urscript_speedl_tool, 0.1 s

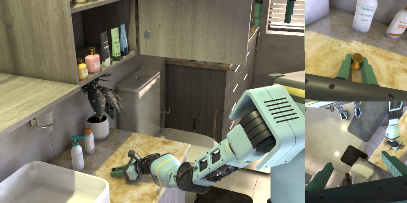R 399 219 1131, 0 100 0, -93 0 -36, 110. L -187 896 1234, -89 37 26, 28 0 96, 23. Camera 1690, -1 41 91, 100 2 0

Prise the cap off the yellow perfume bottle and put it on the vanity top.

speedl(in_tool([0.000, 0.000, 0.000, 0.00, 0.00, 0.00]), a=5) # right
rq_move(0) # right
speedl(in_tool([0.005, 0.009, -0.014, 0.00, 0.00, 0.00]), a=5) # left
rq_move(153) # left
